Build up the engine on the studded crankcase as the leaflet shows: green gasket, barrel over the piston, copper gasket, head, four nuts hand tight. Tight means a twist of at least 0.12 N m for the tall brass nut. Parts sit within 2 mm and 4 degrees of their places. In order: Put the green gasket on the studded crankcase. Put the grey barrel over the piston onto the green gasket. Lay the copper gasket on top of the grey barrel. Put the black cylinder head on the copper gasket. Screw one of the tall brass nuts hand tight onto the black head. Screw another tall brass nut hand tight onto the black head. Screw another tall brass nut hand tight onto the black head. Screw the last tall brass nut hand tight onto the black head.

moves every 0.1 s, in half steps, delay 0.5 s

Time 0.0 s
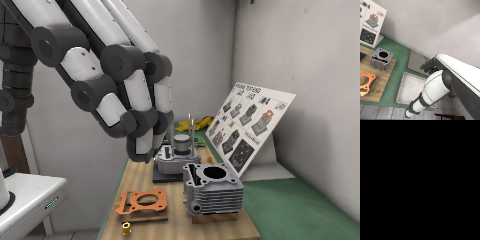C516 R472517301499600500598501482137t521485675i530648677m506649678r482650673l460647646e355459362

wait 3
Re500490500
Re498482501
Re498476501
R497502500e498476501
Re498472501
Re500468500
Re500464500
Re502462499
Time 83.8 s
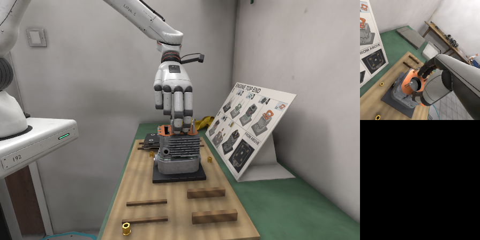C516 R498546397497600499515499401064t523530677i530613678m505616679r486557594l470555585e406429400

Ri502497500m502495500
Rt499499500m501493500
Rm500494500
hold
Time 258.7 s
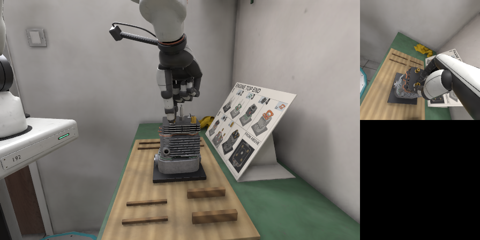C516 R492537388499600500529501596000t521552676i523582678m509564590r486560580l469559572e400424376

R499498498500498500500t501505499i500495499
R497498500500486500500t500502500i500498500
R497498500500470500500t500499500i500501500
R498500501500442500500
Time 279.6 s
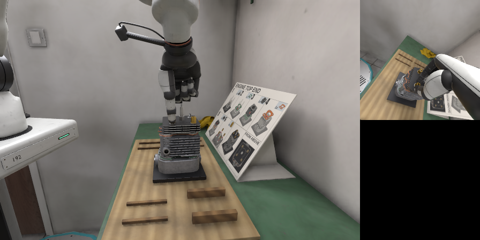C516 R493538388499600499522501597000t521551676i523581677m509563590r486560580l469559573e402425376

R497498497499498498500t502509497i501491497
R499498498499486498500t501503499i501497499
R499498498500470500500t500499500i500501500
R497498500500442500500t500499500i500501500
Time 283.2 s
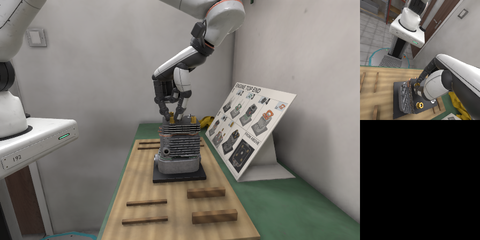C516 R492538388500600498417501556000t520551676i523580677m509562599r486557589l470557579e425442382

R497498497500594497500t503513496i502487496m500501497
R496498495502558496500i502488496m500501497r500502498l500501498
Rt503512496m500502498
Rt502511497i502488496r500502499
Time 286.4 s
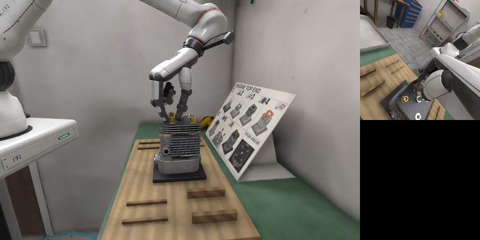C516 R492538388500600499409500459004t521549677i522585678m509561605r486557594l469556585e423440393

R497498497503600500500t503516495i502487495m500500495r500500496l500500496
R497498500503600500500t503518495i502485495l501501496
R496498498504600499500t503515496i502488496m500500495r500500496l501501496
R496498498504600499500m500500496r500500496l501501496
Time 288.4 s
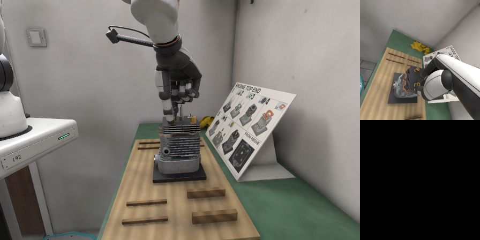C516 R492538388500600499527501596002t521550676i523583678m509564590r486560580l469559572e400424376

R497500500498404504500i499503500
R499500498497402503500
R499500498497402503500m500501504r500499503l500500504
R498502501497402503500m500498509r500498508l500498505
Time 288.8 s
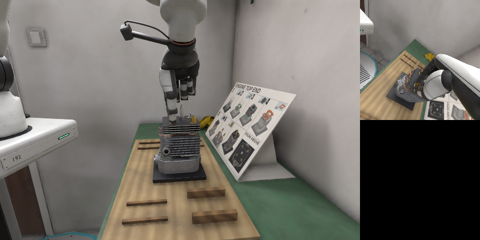C516 R492537388502600500471501596005t521548677i523585678m509564590r486559580l469559572e412432376

R498500501497406503500m500499506l501497509
R499498498498404501500m500499509l501498504
R499500498498404501500m500500508r500500503l501500502
R497498500497410500500r500500503l501500502
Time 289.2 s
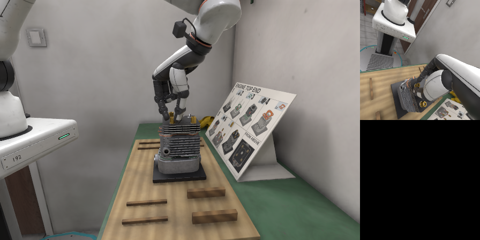C516 R492537388502600500419501559009t521545677i522588678m509564590r486559580l469559572e422439379

R497498500497444500500
R497496500m499500502r500500503l500500502
R499498498497498500500r500500503l500500502
Rr500500503l500500502
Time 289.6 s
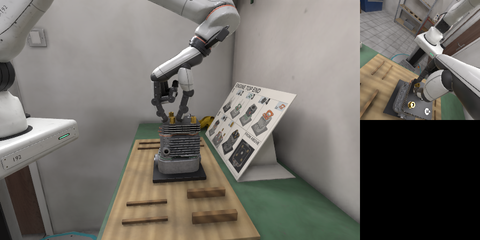C516 R492538387500600501402501482009t521545677i522588678m509562602r486557588l469557580e425442390

Rt500503500i500497500l501499502
Rt500505500i500495500
R497498500500502500500i500495500
R497498500500508500500t500503499i500496499m500500499
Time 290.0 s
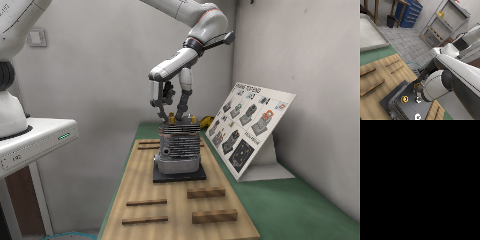C516 R492538388500600500409500458009t521545677i522588678m509562605r486557591l469556582e423440393

R496500498500520500500t501511496i502489496m500500496r500500497l500500497
R497500497502550499500t502518493i503483493m500499495r500500496l501500496
R497498497502582499500t502518494i502486494m500500495r500500496
R497498497502596499500t503523492i503481492m500500495r500500496l501501496
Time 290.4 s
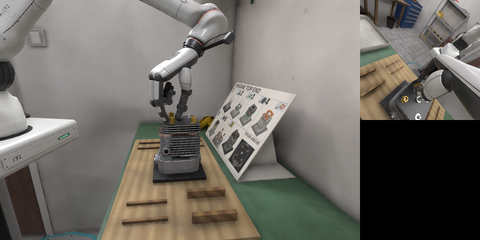C516 R492538388500600499409500459004t521548677i522585678m509562606r486557594l470556584e423440393

R497496497502598499500t504527490i504477490m500500496r500500496
R497496497503600500500t505528490i504476490m500500496r500500496l501501497
R497496497503600500500m500500496r500501496l500501497
R497496497503600497500t506527490i504477491m500500496r500501496l500501497
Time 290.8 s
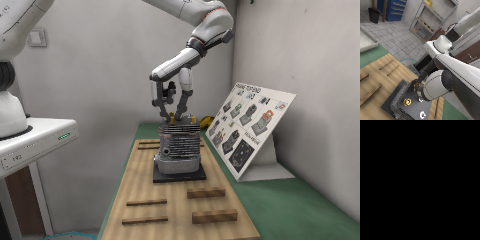C516 R492538388501600499401501485000t520550676i523580677m509562602r486557591l470556581e425441391

R497496497503600497500t506525491i504478491m500500496r499501496l500501497
R497496497503598497500t506523492i504480492m500500496r499501496l500501497
R497496497503598497500t506521493i503482493m500500496r499501497
R497496497502598496500t505519494i502484494m500501497r500502498l500501498
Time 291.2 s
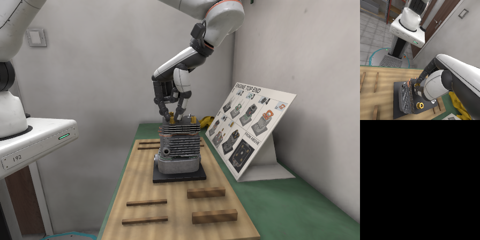C516 R492538388500600498423501564000t519551676i523580677m509562596r486557585l470557577e424440380

R496496498500594497500t505518494i502485494m500501497l500501499
R495496497500558497500t505517495r500502499
Rt505516495i503486495r499502499
R496498498500502497500t505515495i502485495
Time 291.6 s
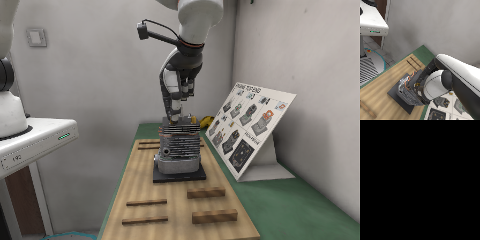C516 R493538388499600499478501597000t520551676i524580677m509563592r486558581l470558573e414433376

hold
R496498498499498498500t503511497i501489496
R496498498499486498500t501504499i501496499
R496498498499470498500t500499500i501500500r500499500
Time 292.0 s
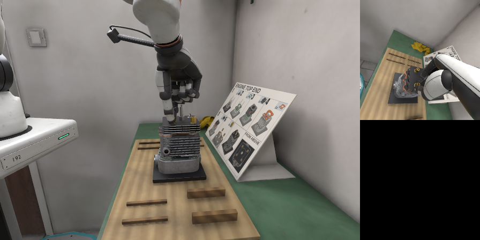C516 R493538388499600499530501595000t520552676i523581677m509564589r486560580l469559572e400425376

R497498500500442500500t500499500i501501500r500499500
R497498500500416500500t500498500i500501500r501500500
R497500500498406501500t500498500i500502500r500501500
R497500500500402503500i500501499
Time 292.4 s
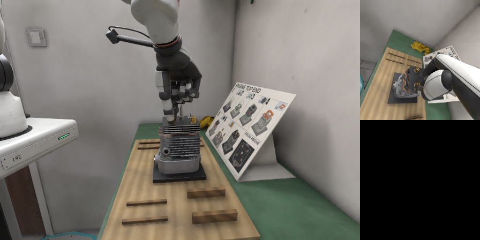C516 R493538388501600499527501596000t521551676i523582677m509564588r485561579l469559572e400425376

R498500501498400504500t500498499i500501499
R499500498497402503500
R497500500497404503500t499500500
R497500500498404501500t500499501i499501501m500500503r500498505l500499502
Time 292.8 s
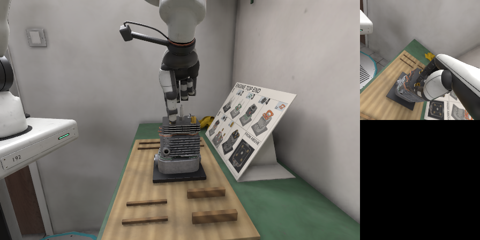C516 R492538388502600499481501598004t521549676i523584678m509564588r486560580l469559572e408429375

R500500500498404501500t501499501i499502501m500498510l501497508
R500500500497402503500m500499507l500498506
R497500500496402501500r500499503l500499505
R497498500497412500500t500499500i499501500m500498505r500500503l500500504
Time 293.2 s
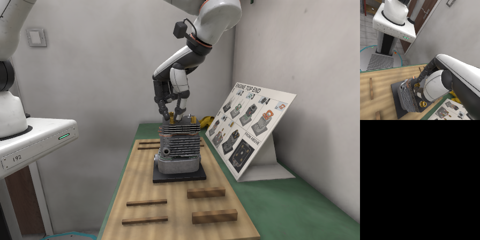C516 R492538388502600500420501559006t521547675i523585677m509564588r486561580l469560572e422439379

R497496500497444500500m500497506r500500503l501500502
Rr500500503l501500502
Rm500500503r500500503l501500502
Rm500501502r500500503
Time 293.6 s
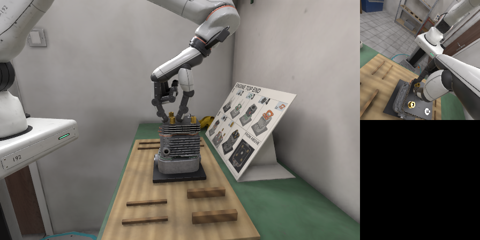C516 R492538388500600500402501482008t521546676i523587678m509562596r486558585l469557579e425442390

R497498500500500500500t500502500i500497500m499503504r500499505l501499503
Rt500504500i500495500
R497498500500502500500
R497498497500508500500t500503500i500496500
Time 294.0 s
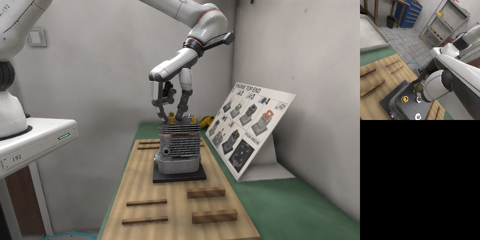C516 R492538388500600500409500458008t521545676i522589678m509559601r486558589l469557581e423440393

R497498497500520500500i500497499
R497498497502550499500t501511497i502489496m500500497r500500497l500500497
R497498500502582499500t502520493i503481492m501499495r500500496l501500496
R497498497502596499500i503483494r500500496
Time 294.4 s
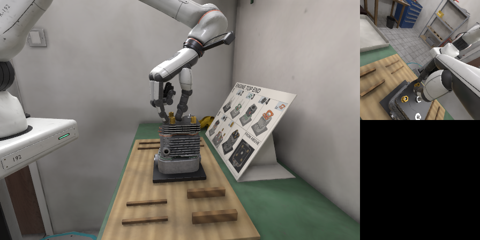C516 R492538388500600499409500459005t521548676i522585678m509562605r486557594l470556585e423440393

R497498497502598499500t503521493i503481493m500500495r500500496l501501496
R497498497503600500500t504523492i504479492m500500495r500500496
R497498497503602500500r500500496l501501497
R497498497504598499500t504521492i503481492m500500496r500501496l500501497
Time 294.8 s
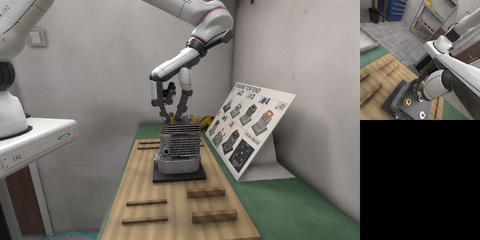C516 R492538388501600499401501485000t521549676i523580677m508562604r486557592l470556583e425441391

R497498497503600497500t505519493i502483493m500500496r500501496l500501497
R497496497503600497500t505518494i502484494m500500496r499501496l500501497
R497496497502600496500m500500496r499501496l500501497
R497496497502600496500t505519493i503483493m500501496l500501497
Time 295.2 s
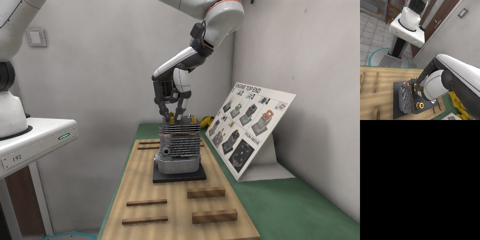C516 R492538388500600498417501556000t520551676i523580677m509562598r486557587l470557579e425441382

R496496495500592497500t504519494r500502498l500501498
R496498495500556497500
R495496497499520496500i503481493m500501499r500502499
Rt505519493m500501499r499502499
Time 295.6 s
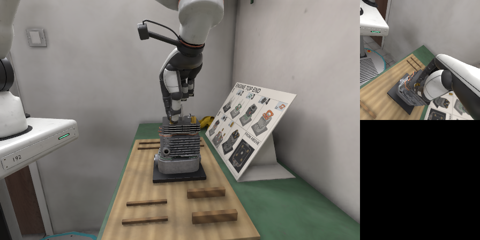C516 R493538388499600499477501597000t520551675i523580677m509562593r486558583l470558575e415433376

hold
R496498498500496500500t504514496i503485495
R496498498500486500500t501505499i501495498r500499500
R496498498499470498500t500499500i500501500
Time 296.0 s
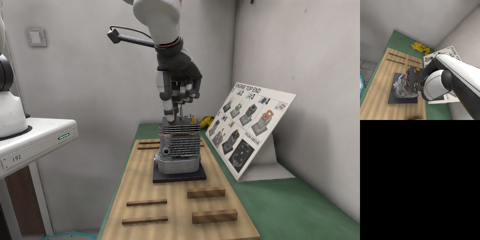C516 R493538388500600499531501595000t520551675i523581677m509563590r486560580l469559573e399424376

R496498498499440498500t499499500
R497498500500416500500t499498500i499501500
R497500500500404503500t500498500i500501500
R497500500498402504500i500501499
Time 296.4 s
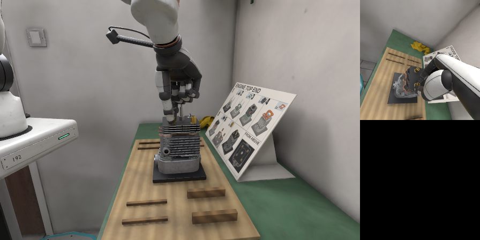C516 R493538388500600499529501596000t521551675i523581677m509564589r485561579l469559572e399424376

R497500500498402501500t500499499
R497500500498404501500
R497500500497404503500
R500500500497402503500t500499501i500501501m500500503r500499502l500499502
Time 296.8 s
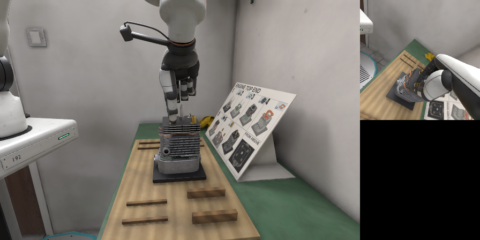C516 R492538388502600500472501596005t521548676i522584678m509564589r486560580l469559572e413432375

R500500500497402503500i499502501m500497506l500500504
R497500500497402503500t500499501r500499503l500500504
R497500500496406501500i499501500m500500503r500499508l500500504
R497498500497410500500t501499500i500501500m500498505l502496505
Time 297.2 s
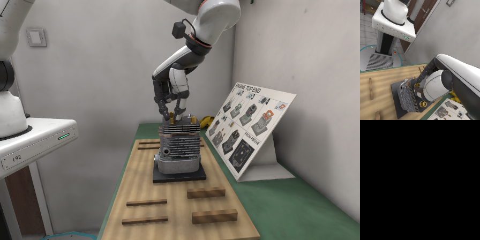C516 R492538388502600500415502552006t521547675i523585677m509564589r486560580l469559572e424440381

R497496500497446500500m500498506r500499505l502497505
R497496500497480500500m499497506r500500503l501499503
Rm499500503r500500503l500500503
R499500498500500500500m499501503r500500503
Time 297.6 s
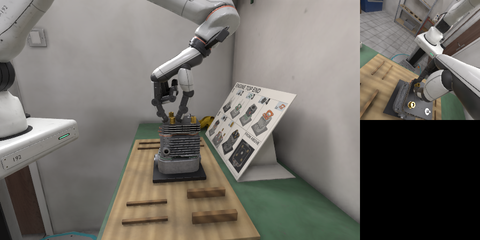C516 R492538388501600500400501491007t520546676i522587678m510561595r486558583l468559576e426442388

Rr500500503l500500502
Rm500501502l501500502
Rt500501500i500498500m500502503
Rt500503500i500496500
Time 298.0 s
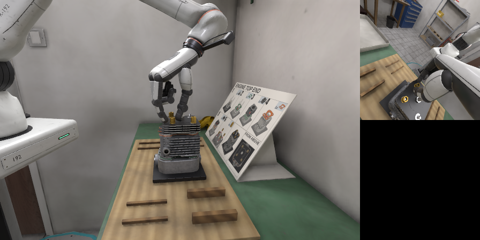C516 R492538388500600499409500459007t521546676i522588678m509559601r486557591l469556582e423440393

hold
R497498500500502500500t500503500i500496500
R497498500500504500500t500503500i500496500
R497498497500510500500t500498500i500496500
R497498497500520500500i501495500
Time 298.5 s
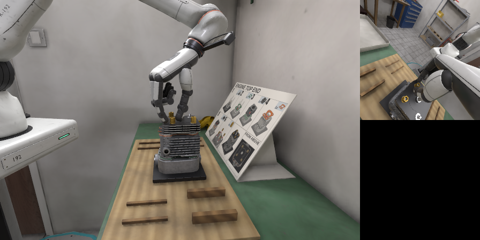C516 R492538388500600500409500458007t521546676i522587678m509561604r486557594l470556585e423440393

R496498498502540499500t501504499i501495499
R497498500502560499500t502518495i503484494m500500497r500500497l500500497
R499498498500570500500t503530490i505473488m500499495r500500496
R499498498500572500500t503533488i505470486r500500496l501500496
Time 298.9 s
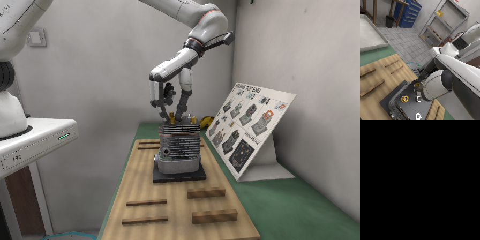C516 R492538388500600500408500460003t522549676i522583678m509562605r486557594l470556585e423440393

R497498497502572499500t504532488m500500495r500500496l501501496
R496498495504572499500t506532488i501470486m500500495r500500496
R497496497504572499500r500501496l501501497
R499498498502572499500t509532488m500500496r500501496l500501497
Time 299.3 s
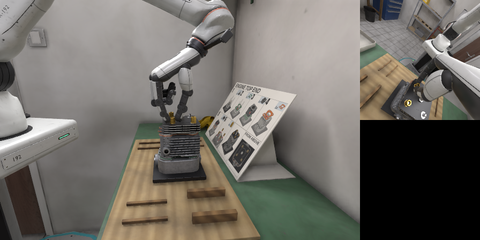C516 R492538388501600499400501494000t521549676i524579678m509562604r486557592l470556583e426443388

R500498500502570499500i506470486m500500496r500501496l500501497
R499498498502572499500
R499498498503572497500m500501496r499501496l500501497
R497496497503570497500
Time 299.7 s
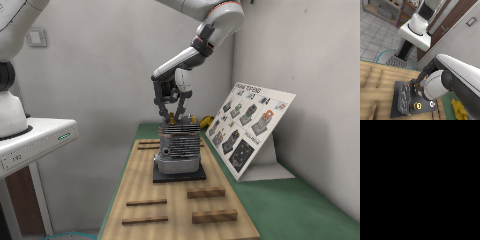C516 R492538388500600499412501547000t518550676i523579678m509561597r486557587l470557579e425441381

R497498497500570497500
R497498497500566497500t508531487m500502498r500502498l500501498
R497496497500540497500
R499496496500514497500
